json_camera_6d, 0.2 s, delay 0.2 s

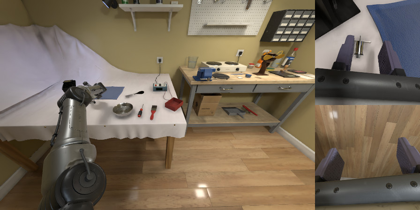R 443 303 43, 0 83 56, 34 53 -78, 94. L -553 -72 904, -70 29 65, 42 -57 71, 44. Base. Head 70 34. Camera 510, 0 -83 -56
{"right": {"position": [0.443, 0.303, 0.043], "rotation": [0.940, -0.191, 0.284, 0.342, 0.526, -0.779], "gripper": 0.094}, "left": {"position": [-0.553, -0.072, 0.904], "rotation": [-0.575, -0.771, -0.274, 0.424, -0.567, 0.706], "gripper": 0.044}, "base": [0.000, 0.000, 0.000], "head": [1.222, 0.593]}

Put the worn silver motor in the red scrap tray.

{"right": {"position": [0.443, 0.303, 0.043], "rotation": [0.940, -0.191, 0.284, 0.342, 0.526, -0.779], "gripper": 0.094}, "left": {"position": [-0.562, -0.071, 0.900], "rotation": [-0.515, -0.822, -0.242, 0.447, -0.499, 0.743], "gripper": 0.050}, "base": [0.000, 0.000, 0.000], "head": [1.221, 0.593]}
